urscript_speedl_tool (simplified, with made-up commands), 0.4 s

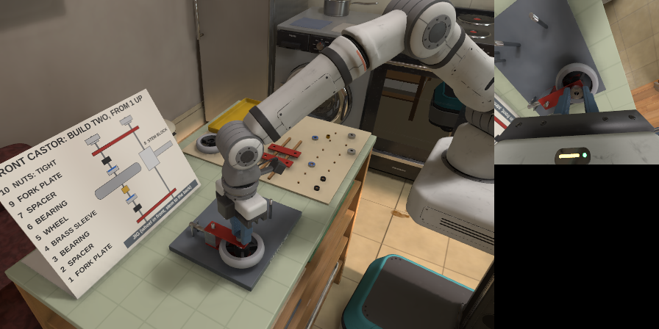R -16 567 528, 0 100 0, 60 0 -80, 23. Camera 1453, 0 59 81, 100 1 0

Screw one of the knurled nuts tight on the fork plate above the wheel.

speedl(in_tool([0.001, 0.002, 0.001, 0.00, 0.00, -1.66]), a=5)
rq_move(176)
